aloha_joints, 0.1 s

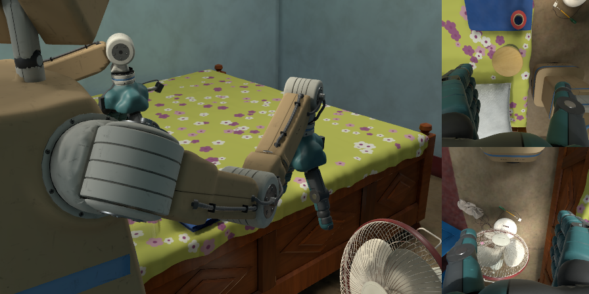R joints 63 -11 58 3 -115 -63, 611 26 234, -6 0 -100, 0 100 0, 156, tips 0 -96 181, 43 93 184, 14 93 184, -14 93 184, -43 93 184. L joints 16 73 112 78 -106 117, 423 465 298, -1 0 -100, 0 -100 0, 156, tips 0 97 180, 43 -93 183, 14 -93 183, -14 -93 183, -43 -93 183. Torso joints 367. Camera -193 -744 854, 56 73 -39, 79 -62 -3
[0.275, 1.276, 1.956, 1.367, -1.852, 2.034, 1.00, 0.000, 0.097, 0.180, 0.043, -0.093, 0.183, 0.014, -0.093, 0.183, -0.014, -0.093, 0.183, -0.043, -0.093, 0.183, 1.096, -0.193, 1.019, 0.055, -2.014, -1.108, 1.00, 0.000, -0.096, 0.181, 0.043, 0.093, 0.184, 0.014, 0.093, 0.184, -0.014, 0.093, 0.184, -0.043, 0.093, 0.184, 0.367]

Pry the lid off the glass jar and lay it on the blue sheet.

[0.267, 1.322, 1.969, 1.405, -1.816, 2.046, 1.00, 0.000, 0.097, 0.180, 0.043, -0.093, 0.183, 0.014, -0.093, 0.183, -0.014, -0.093, 0.183, -0.043, -0.093, 0.183, 1.096, -0.194, 1.029, 0.049, -2.022, -1.109, 1.00, 0.000, -0.096, 0.181, 0.043, 0.093, 0.184, 0.014, 0.093, 0.184, -0.014, 0.093, 0.184, -0.043, 0.093, 0.184, 0.344]
